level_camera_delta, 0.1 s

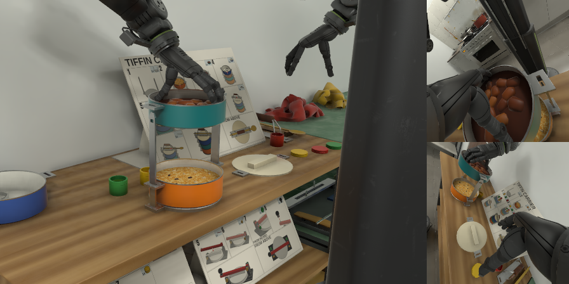R 241 172 1157, 0 100 0, -100 0 2, 81, tips 13 -10 103, 18 89 104, 3 89 105, -11 90 102, -24 88 86. L -53 213 929, -2 100 -2, -92 -1 39, 81, tips 3 24 93, 17 -110 90, 4 -111 91, -11 -111 87, -26 -105 69. Base. Camera 414, 1 29 96, 100 -3 0

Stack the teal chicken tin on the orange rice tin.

R500500500 L499506500501500500500t511527471i503488489r495481479l500500500 B500500500
